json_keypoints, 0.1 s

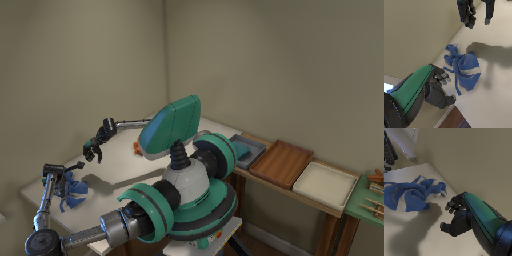R 617 1 122, -1 0 -100, 96 28 0, 33, tips 15 23 124, 21 71 125, 4 71 125, -12 72 121, -28 74 109. L 564 223 101, -1 0 -100, -94 35 1, 36, tips 15 -22 125, 21 -73 125, 4 -73 126, -13 -73 122, -28 -75 109. Base. Camera -534 752 1072, 52 -68 -51, -80 -60 0
{"right": {"points": [617.7, 1.3, 242.1, 591.4, -6.0, 122.3, 642.7, 8.9, 122.0], "thumb": [15.3, 22.8, 124.5], "index": [21.2, 71.4, 125.1], "middle": [3.8, 71.1, 125.2], "ring": [-12.1, 71.7, 121.4], "little": [-27.8, 74.0, 109.4]}, "left": {"points": [564.5, 223.1, 220.5, 537.3, 232.7, 100.7, 590.0, 213.0, 100.4], "thumb": [15.1, -21.7, 124.6], "index": [20.8, -73.0, 125.4], "middle": [3.9, -73.1, 125.5], "ring": [-12.6, -72.9, 121.8], "little": [-27.9, -75.1, 109.2]}, "base": [0.0, 0.0, 0.000]}

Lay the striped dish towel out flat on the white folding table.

{"right": {"points": [634.3, 31.8, 225.6, 608.7, 26.4, 105.6, 659.7, 37.7, 105.6], "thumb": [15.3, 24.9, 124.4], "index": [21.3, 71.0, 125.1], "middle": [3.7, 70.4, 125.2], "ring": [-12.1, 72.0, 121.4], "little": [-27.7, 73.6, 109.4]}, "left": {"points": [577.8, 213.5, 204.9, 551.3, 224.1, 84.9, 604.3, 203.8, 84.8], "thumb": [14.8, -21.0, 124.6], "index": [20.8, -72.5, 125.4], "middle": [3.8, -72.9, 125.5], "ring": [-12.6, -72.7, 121.9], "little": [-27.9, -74.8, 109.2]}, "base": [0.0, 0.2, 0.000]}
